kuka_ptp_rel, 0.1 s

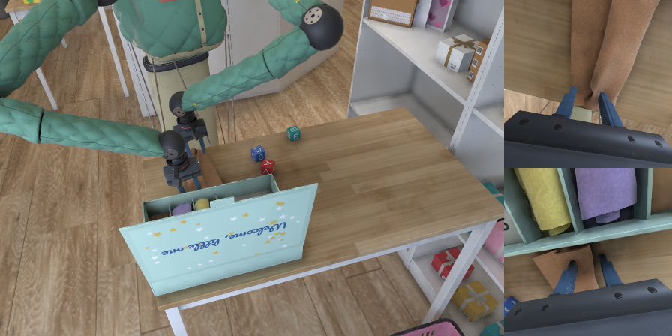R joints 71 51 -109 119 -118 59 85, 569 -179 18, 2 15 -99, -15 -98 -15, 41. L joints 86 4 -128 121 66 -65 115, 404 -104 33, 1 8 -100, -15 -99 -8, 40. Torso joints 835. Base. Camera 1492 -335 962, -67 28 -68, 42 91 -4

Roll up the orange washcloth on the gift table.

R: GRIP(40.5)
L: PTP_REL {A1 0.25, A2 -0.04, A3 0.31, A4 0.12, A5 0.55, A6 -0.21, A7 -0.13}
